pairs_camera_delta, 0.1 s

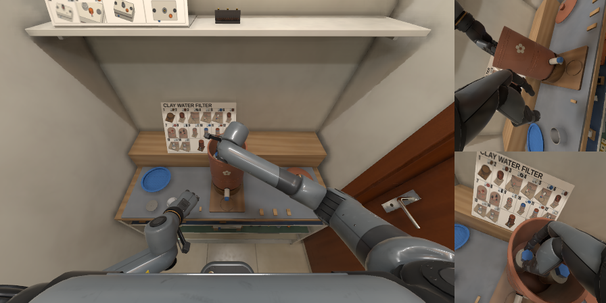R -39 8 698, -31 70 64, 8 -65 75, 10, tips 14 26 123, 25 60 127, 6 44 69, -13 40 61. L -165 218 629, -30 31 90, -58 69 -43, 20, tips 17 -21 124, 26 -72 125, 6 -44 74, -13 -40 66. Base. Head 0 50. Camera 875, 0 -64 -77

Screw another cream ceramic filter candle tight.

R: position x=+1 y=+4 z=+1 rotation rx=-0.5 ry=+6.2 rz=+6.5 grip=-10 thumb thumb_x=+4 thumb_y=+16 thumb_z=-4 index index_x=-2 index_y=-21 index_z=-8 middle middle_x=+0 middle_y=+0 middle_z=-2 ring ring_x=+0 ring_y=+0 ring_z=-2 | L: position x=+0 y=+0 z=+0 grip=+1 thumb thumb_x=+0 thumb_y=+1 thumb_z=+0 index index_x=+0 index_y=-1 index_z=+0 middle middle_x=+0 middle_y=+0 middle_z=+0 ring ring_x=+0 ring_y=-1 ring_z=-1 | base forward=+0 left=+0 turn_left=+0.0 | head pan=+0.2 tilt=+0.0
